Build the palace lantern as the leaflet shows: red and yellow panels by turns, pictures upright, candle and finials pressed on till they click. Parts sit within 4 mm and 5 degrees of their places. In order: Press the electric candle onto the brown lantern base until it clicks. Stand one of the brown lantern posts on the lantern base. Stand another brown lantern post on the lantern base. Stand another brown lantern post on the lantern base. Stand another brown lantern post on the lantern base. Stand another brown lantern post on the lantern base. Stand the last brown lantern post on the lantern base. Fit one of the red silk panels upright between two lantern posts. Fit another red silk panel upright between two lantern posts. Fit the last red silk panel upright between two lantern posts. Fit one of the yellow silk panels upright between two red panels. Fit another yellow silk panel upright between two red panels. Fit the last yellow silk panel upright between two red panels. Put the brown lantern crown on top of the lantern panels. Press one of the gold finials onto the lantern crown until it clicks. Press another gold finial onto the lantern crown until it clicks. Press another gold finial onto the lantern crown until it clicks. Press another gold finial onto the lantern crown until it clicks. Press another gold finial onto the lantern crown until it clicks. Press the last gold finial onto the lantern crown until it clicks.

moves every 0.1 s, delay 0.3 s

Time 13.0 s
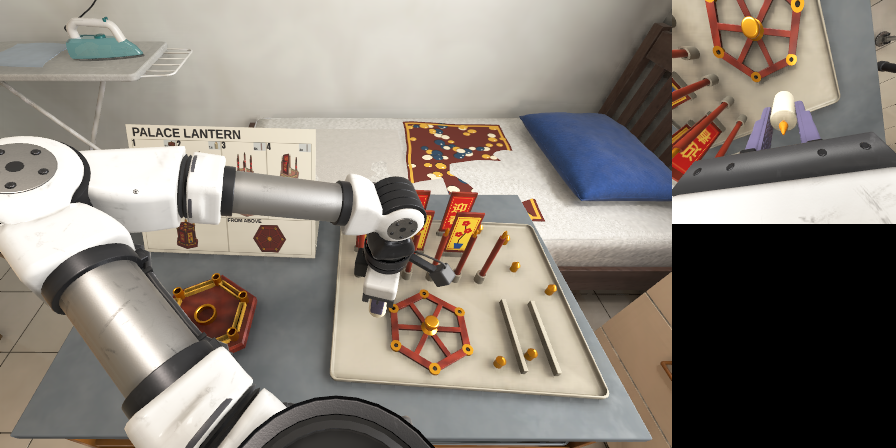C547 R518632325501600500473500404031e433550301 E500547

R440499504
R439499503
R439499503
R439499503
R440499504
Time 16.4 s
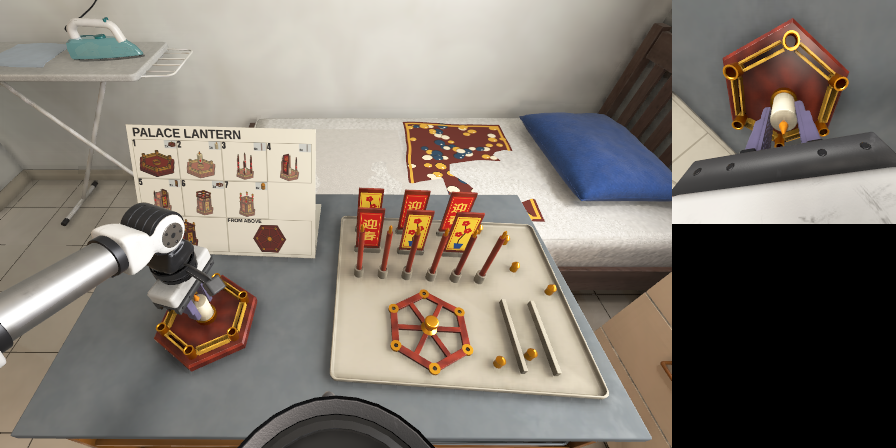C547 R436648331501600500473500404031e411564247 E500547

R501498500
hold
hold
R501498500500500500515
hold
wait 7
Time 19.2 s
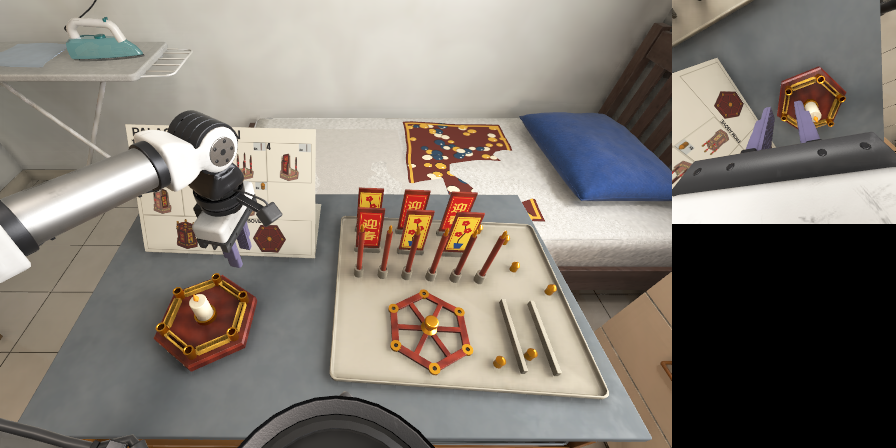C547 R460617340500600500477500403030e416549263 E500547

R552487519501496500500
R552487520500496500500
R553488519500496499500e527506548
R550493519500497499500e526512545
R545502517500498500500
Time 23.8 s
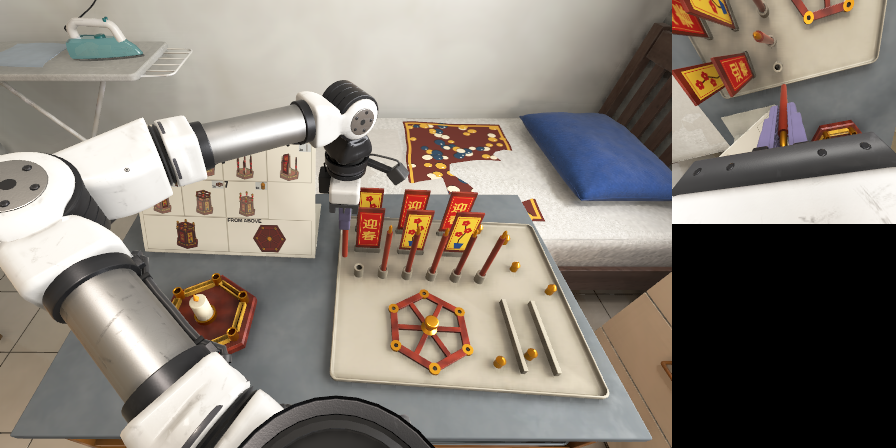C547 R503616358500600501491501400011e432553301 E500547

R490500498
hold
hold
hold
R486499498
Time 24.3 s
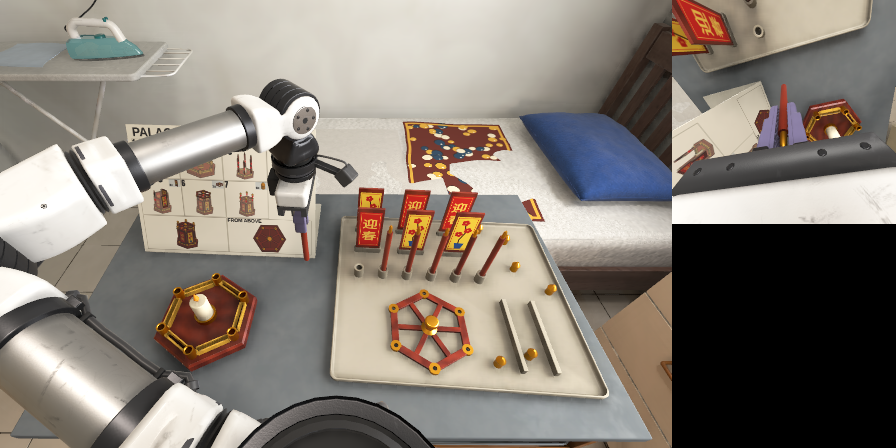C547 R486614354500600500491500400011e423554288 E500547

R471498495
R456497492
R450497490
R447497490
R447497490
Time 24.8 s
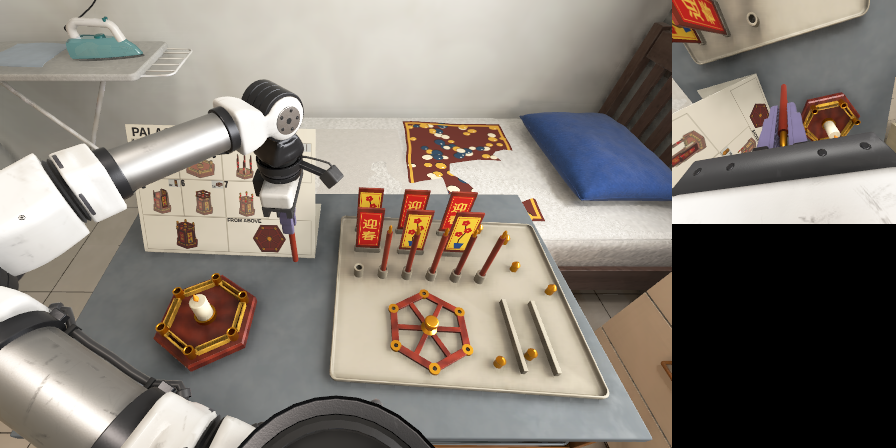C547 R478614353500600500490500400011e421554284 E500547

R447497490499500501500
R447497489
R448497490
R448497490
R448500490
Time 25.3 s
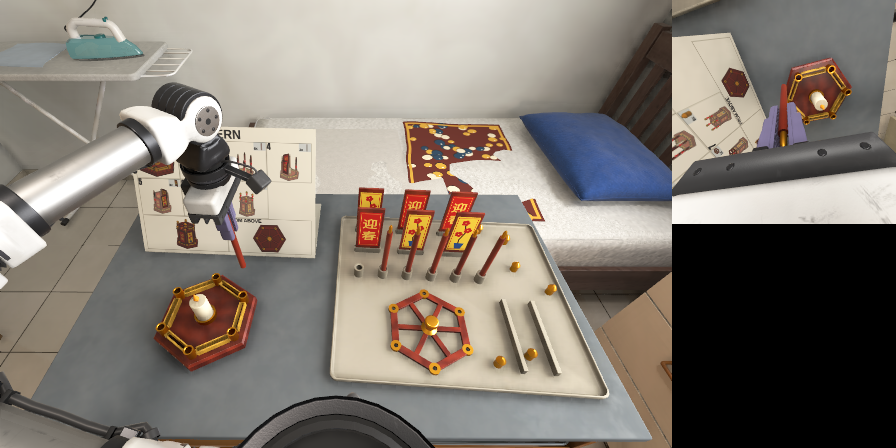C547 R452612348500600500490500400011e415556267 E500547

R449504490
R457512492
R468519494
R483523497
R493522499
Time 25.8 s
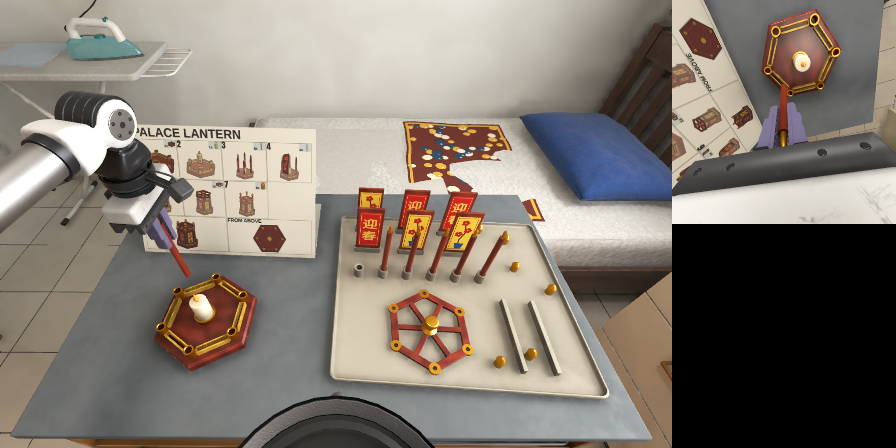C547 R428612344500600500490500400011e413559255 E500547

R499514500
R500507500
hold
hold
hold
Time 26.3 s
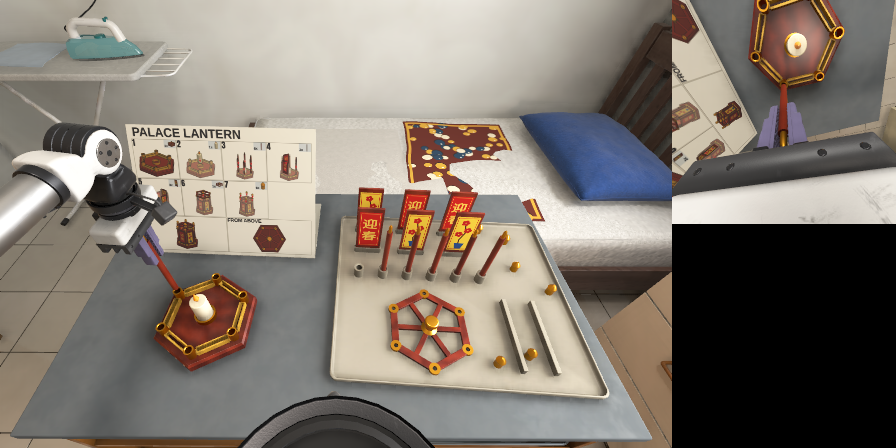C547 R419622342500600500490500400011e412564252 E500547

R500504500
R499508501
R499510501
R499509501
R500511500
R500513500
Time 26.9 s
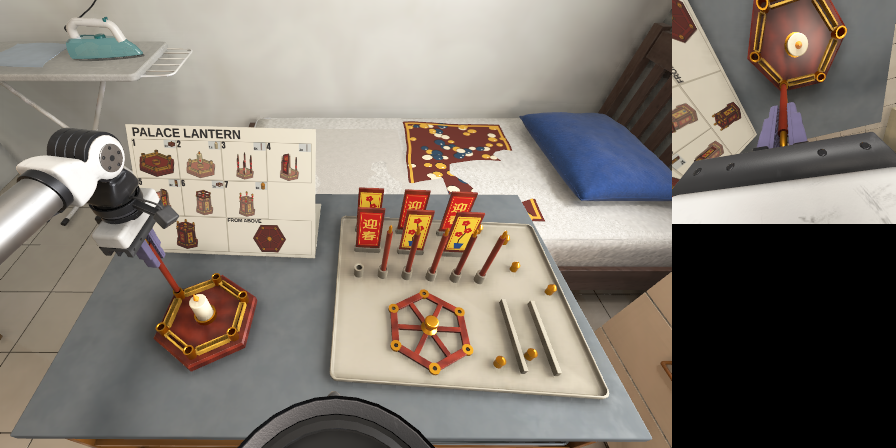C547 R419624343500600500490500400011e411565252 E500547

R500513500
R500511500
R500507500
hold
hold
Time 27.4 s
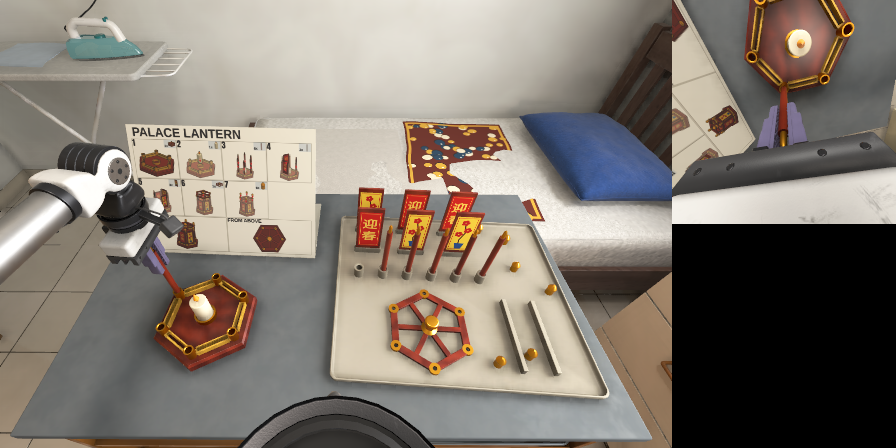C547 R419630343500600500490500400011e411568252 E500547

R500502500500500500515
hold
hold
hold
hold
hold
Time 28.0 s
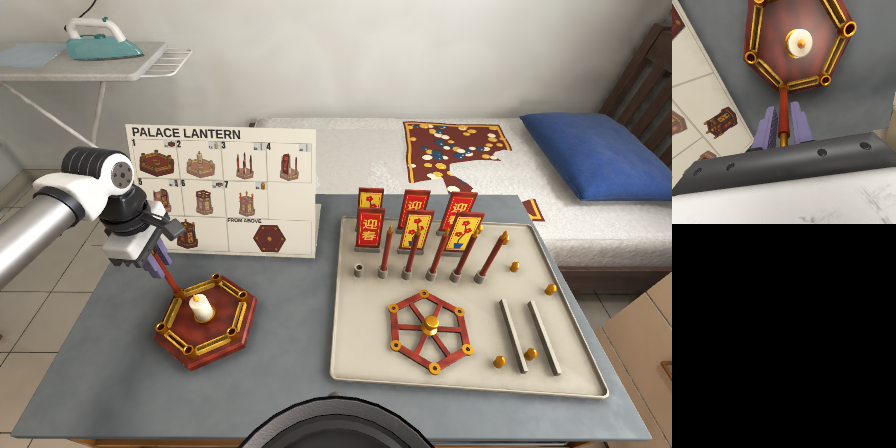C547 R419631343500600500490500400026e411568252 E500547

R500492500
R500480500
R500466500
R500457500
R505456501500500500504
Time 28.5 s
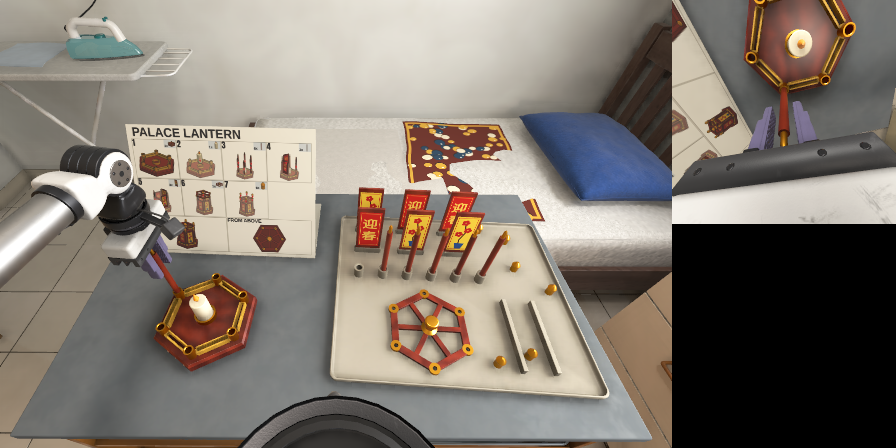C547 R419629343500600500490500400026e411568252 E500547

R514461502
R528470504
R543481507
R553490509500499499500
R557495510
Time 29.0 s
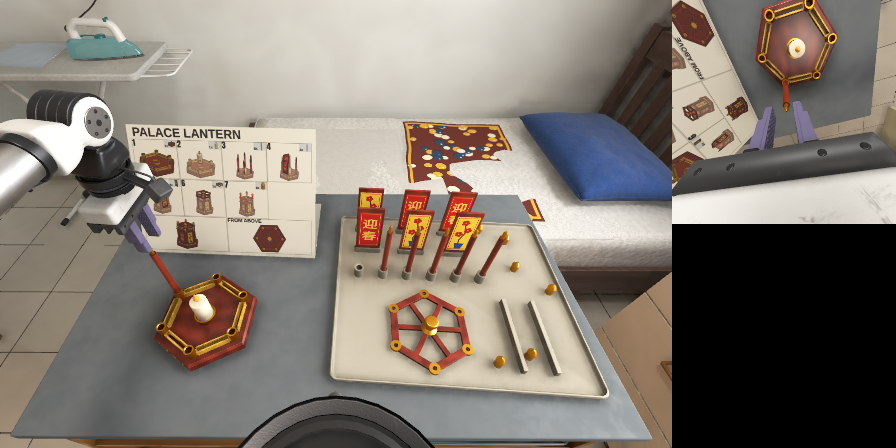C547 R423609343500600500491500400027e413558253 E500547

R558498509500499500500
R559499509500499500500
R559499509500498500500
R558498509500498499500
R558499509
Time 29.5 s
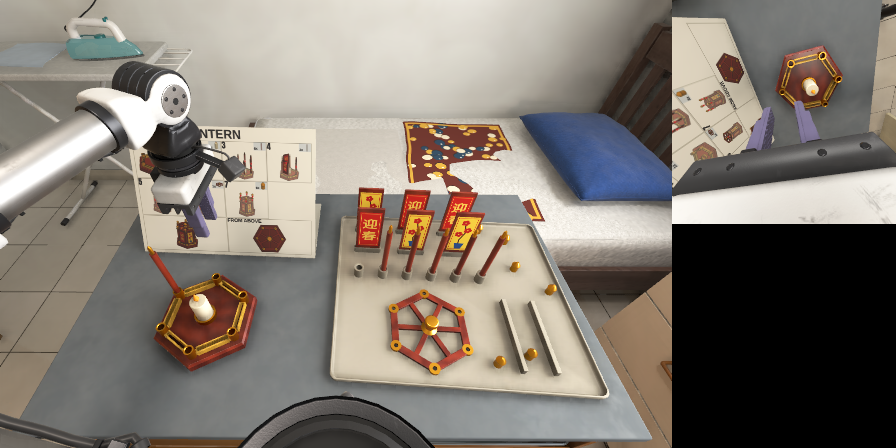C547 R450605347499600500492500400030e415553262 E500547

R558499510500498499500
R559499510
R558498509
R558498509500499500500e523495540
R558499509500498500500e523508544
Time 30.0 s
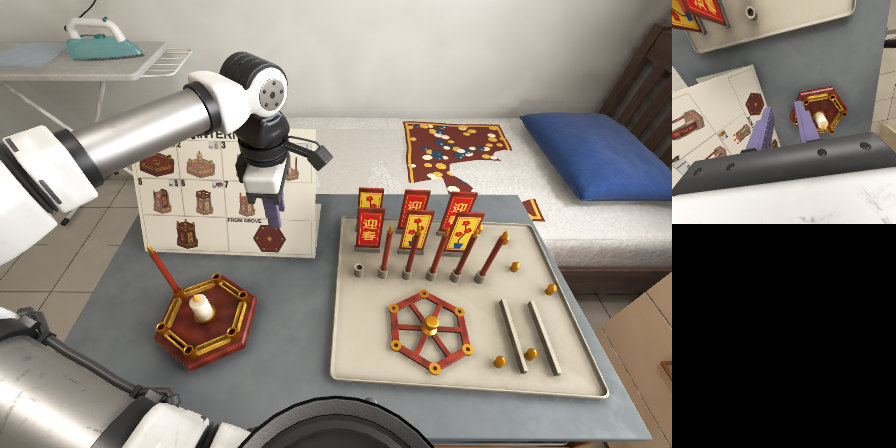C547 R476605351500600500495500400030e421548279 E500547

R558500509500498499500e527510545
R558500509e531504541
R556503509501499500500e534498537
R552511508501499500500
R539519506
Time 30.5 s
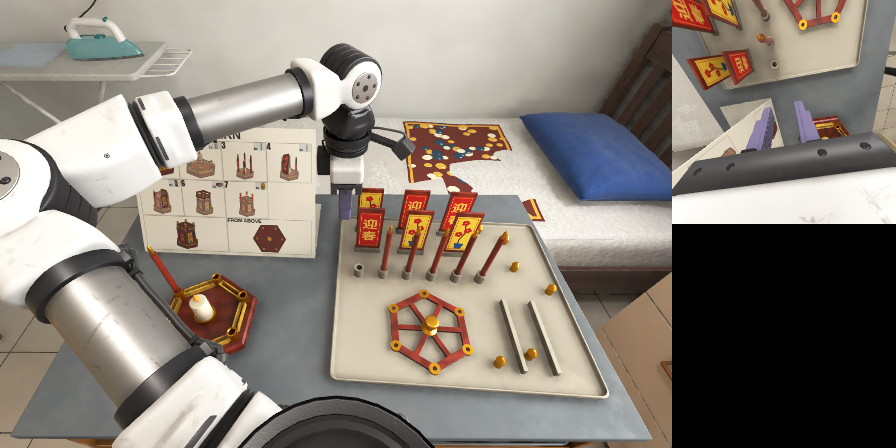C547 R508604356500600499498499400030e433548301 E500547

R522526504
R509522502
R503513500
R501504500
hold
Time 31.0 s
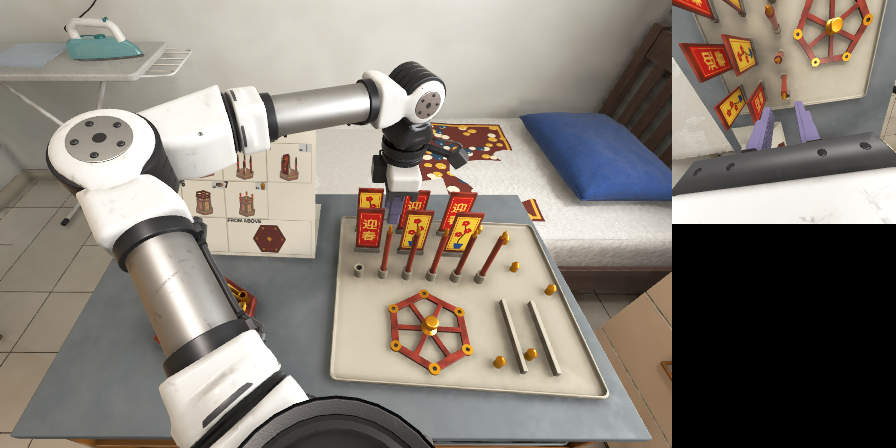C547 R528612359499600500499500400030e448550316 E500547

hold
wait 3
R500510499
R500520499
R499530499
R499534500
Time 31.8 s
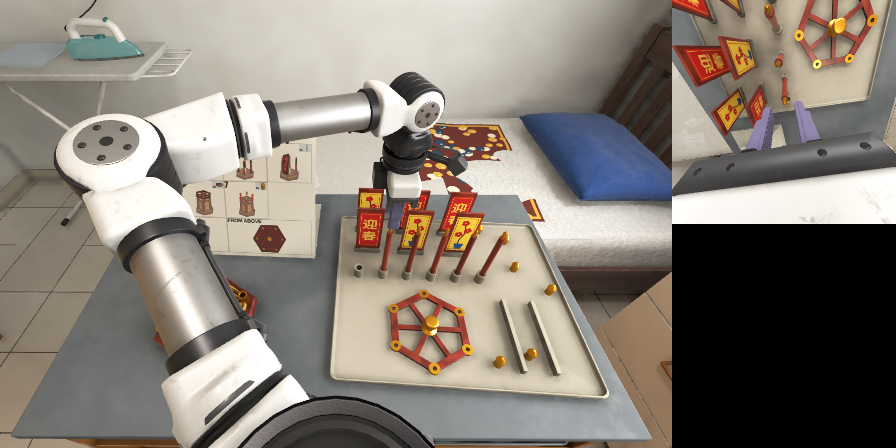C547 R528614359500600500499500400030e448552317 E500547

R500534500
R500529500
R500522500
R500516500
R500508500
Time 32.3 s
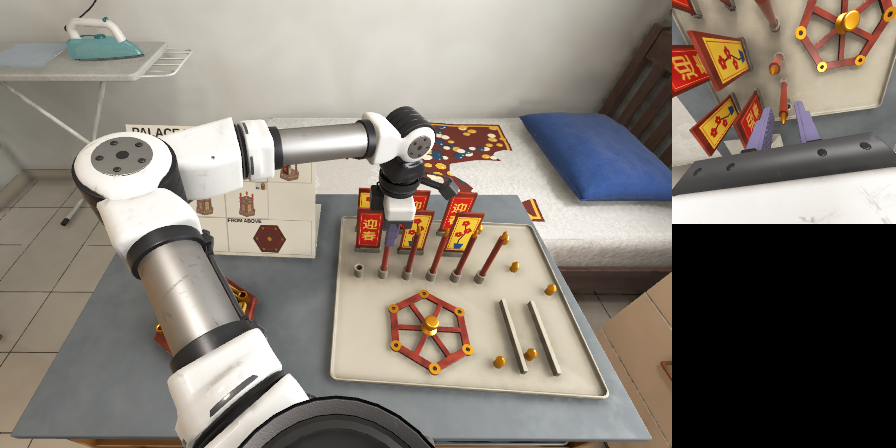C547 R528627358500600500499500400030e448558319 E500547

hold
hold
R500500500500500500470
hold
hold
hold
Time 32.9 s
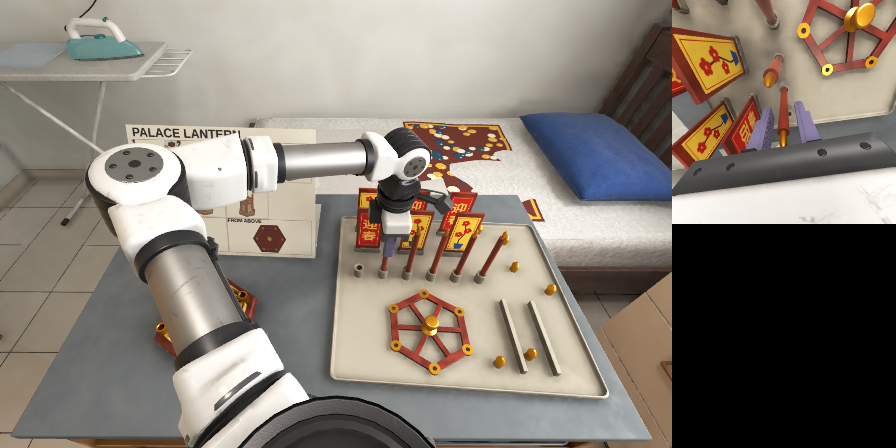C547 R528635358500600500499500400030e448561320 E500547

hold
hold
R500494500
R500483500
R499471500
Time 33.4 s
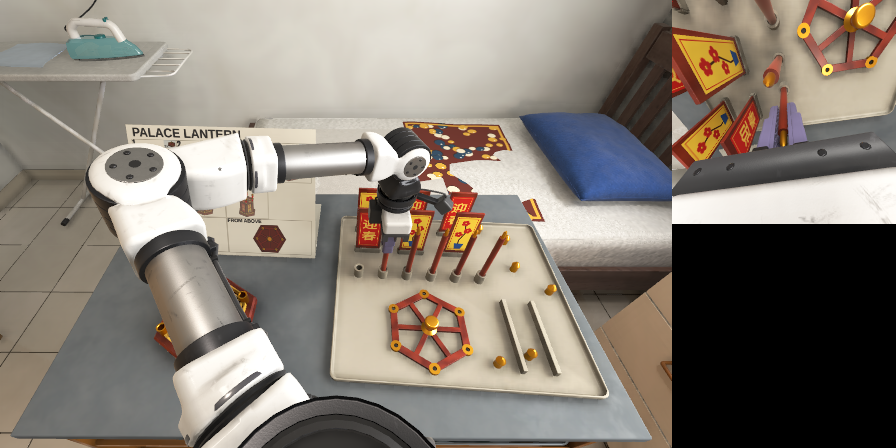C547 R528635358500600500499500400011e448561320 E500547

R499464500
R491464497
R477467492
R462474487
R451482484
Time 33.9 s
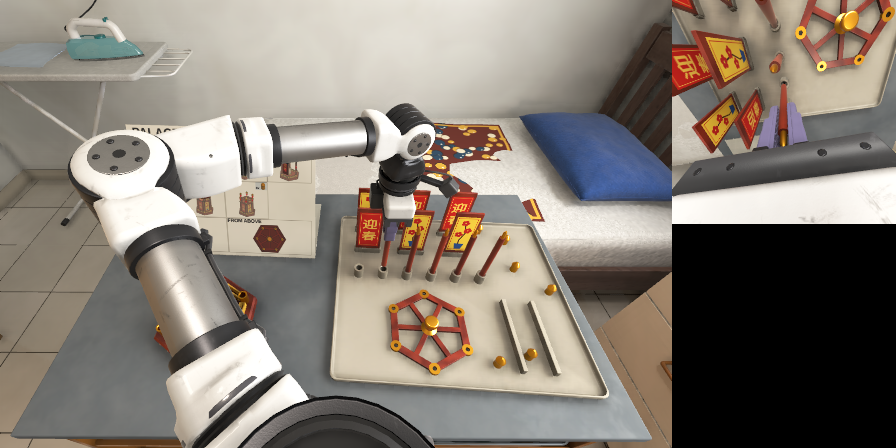C547 R528623358500600500499500400011e447557318 E500547

R449489483
R453493484
R467496489
R484498495
hold
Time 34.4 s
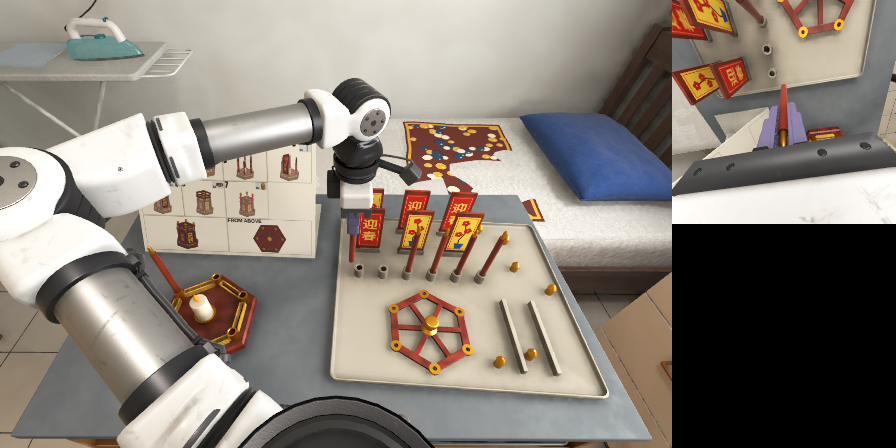C547 R507613351500600500499500400011e433551302 E500547

hold
R484498495
R466495489
R452493484
R447493482
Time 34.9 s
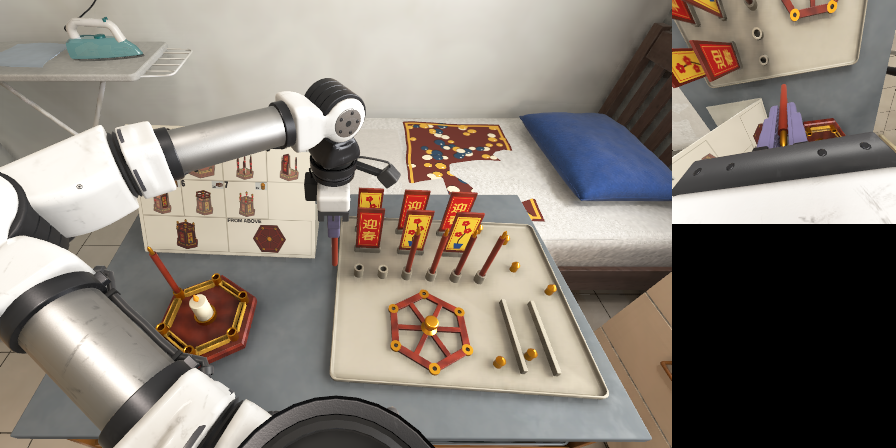C547 R501612349500600500499500400011e428551295 E500547

R444493481
R443492481
R443492480
R443492481
R443493481499500501500
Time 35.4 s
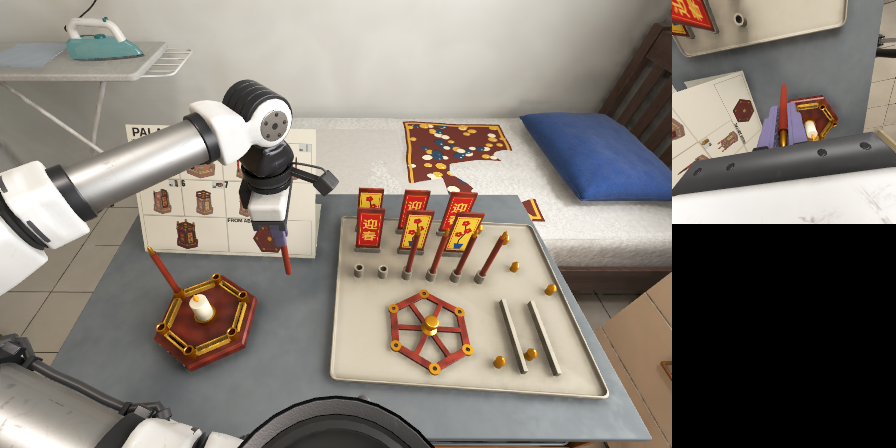C547 R478609342501600501499501400011e418553274 E500547

R444494481
R444497481
R443500481
R443506481
R446514482
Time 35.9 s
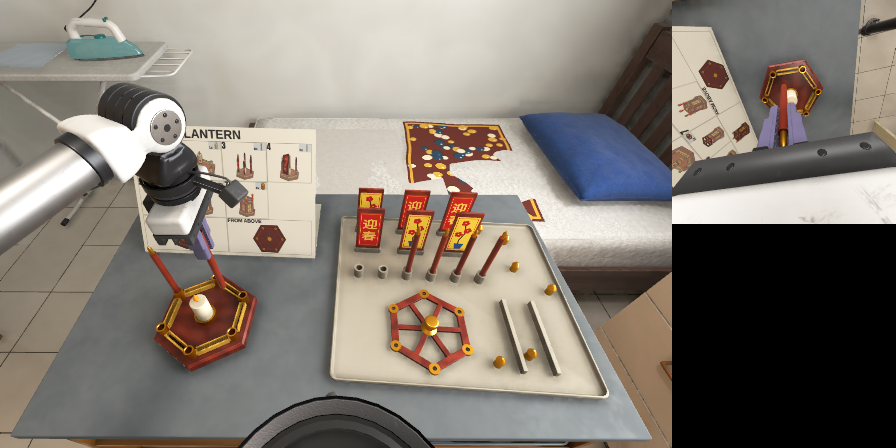C547 R447605332500600500499500400011e413557250 E500547

R456526485
R468534489
R482535494
R493529498
R499518500
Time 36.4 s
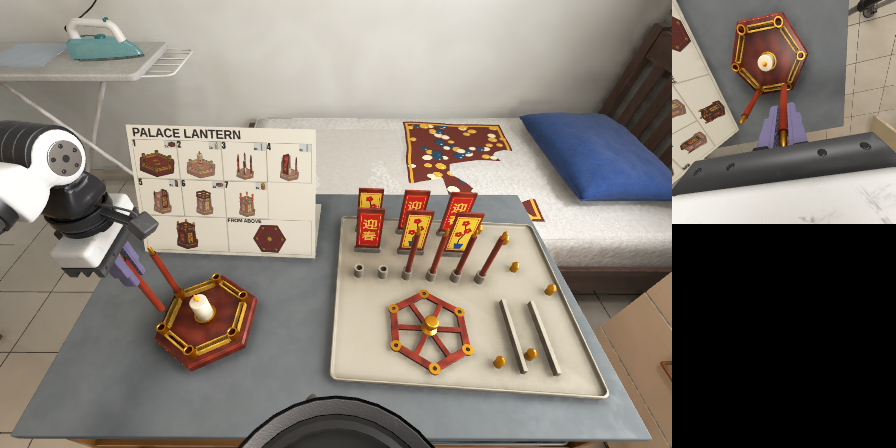C547 R421612324501600500499500400011e413564235 E500547

R500507500
R500501500
hold
hold
hold
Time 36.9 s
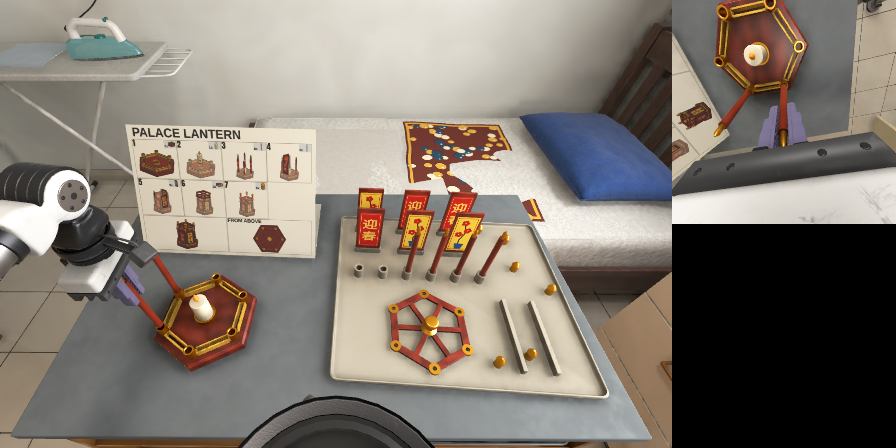C547 R418623323500600500499500400011e412570232 E500547

hold
R500502500
R499504500
R499507500
R499508500
R500511500
R500513500
R500513500
R500511500
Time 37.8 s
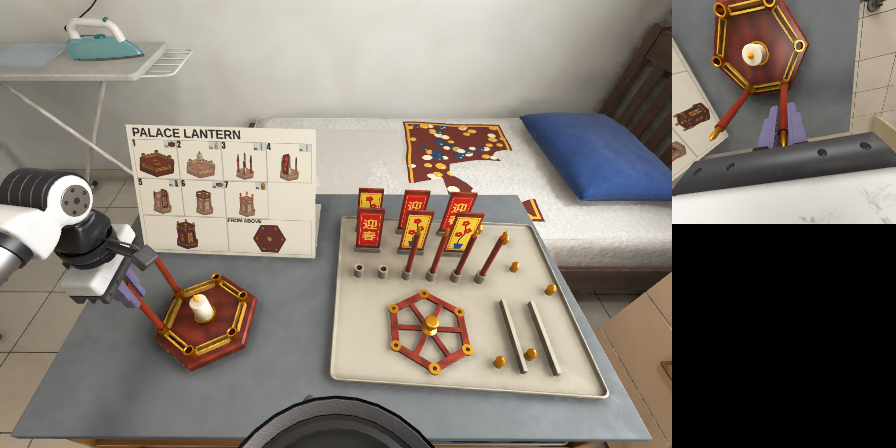C547 R418625323500600500499500400011e412571232 E500547

R500507500
hold
hold
hold
R500500500500500500515
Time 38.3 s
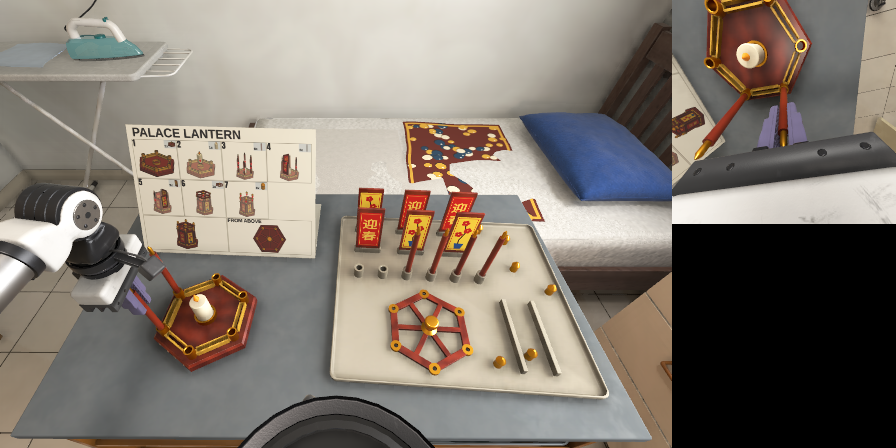C547 R418630323500600500499500400011e412574232 E500547

hold
hold
hold
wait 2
R500498500
R500487500
